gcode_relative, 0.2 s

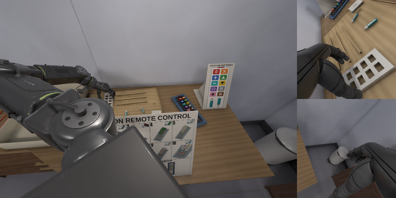R 505 -160 380, 0 0 -100, 100 0 0, 81, tips 13 -10 103, 18 89 104, 3 89 105, -11 90 102, -24 88 86. L 185 606 50, 0 0 -100, -88 48 0, 66, tips 12 0 104, 20 -78 106, 5 -79 105, -9 -34 56, -18 -33 50. Base. Head 53 49. Camera 98 63 599, 39 52 -76, 80 -61 0

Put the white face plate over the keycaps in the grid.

T2 G91 G1 X0.2 Y0.1 Z-13.0 A0.0 B0.0 C0.0 S66.4
